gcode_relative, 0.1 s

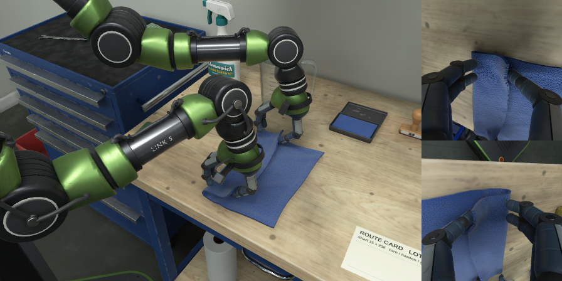R 483 -34 937, -26 25 -93, -73 58 36, 43, tips 0 -31 146, 12 29 146, -12 29 146. L 634 119 936, -26 24 -93, 67 -65 -36, 43, tips 0 31 145, 12 -29 147, -12 -29 146. Camera 409 -573 1520, 7 76 -64, 99 -15 -7

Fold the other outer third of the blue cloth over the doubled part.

T1 G91 G1 X9.2 Y-8.6 Z4.8 A-1.5 B-1.6 C-0.5 S43.1
T2 G91 G1 X9.0 Y-8.7 Z4.6 A-1.5 B-1.7 C0.0 S42.0
